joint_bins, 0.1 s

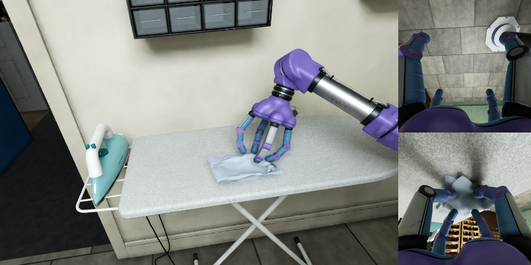R joints 25 26 88 99 -130 -67, 623 -327 914, 13 44 -89, -54 78 30, 60, tips 0 -40 179, 40 0 179, 0 40 179, -40 0 179. L joints -13 129 122 -81 70 -80, 444 405 1080, 0 0 -100, 0 -100 0, 195, tips 0 110 179, 110 0 179, 0 -110 179, -110 0 179. Camera 360 209 1357, 58 -63 -52, -76 -65 -7

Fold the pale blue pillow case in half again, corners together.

128 128 128 127 129 127 79 128 128 128 128 128 128 128 128 128 128 128 128 128 128 128 128 128 128 255 128 128 128 128 128 128 128 128 128 128 128 128
